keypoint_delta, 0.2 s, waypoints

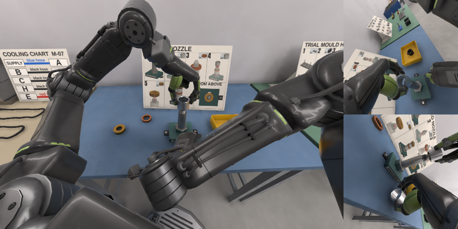R 76 367 198, 49 86 15, 6 -20 98, 37, tips 15 18 124, 24 70 125, 6 70 125, -10 40 65, -22 39 59. L 38 220 303, 0 100 0, -95 0 -31, 33, tips 16 -22 124, 25 -70 125, 6 -71 125, -10 -43 56, -22 -42 51. Base. Head 22 43. Camera 1254, 0 68 73, 100 0 0

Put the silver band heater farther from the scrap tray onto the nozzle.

R507483500486505516483513484t502524494i499493498m499492497r500500497l501500497 L500512500514500505486500496t503478494i497512497m500511496r500500500l501501501 B500500500
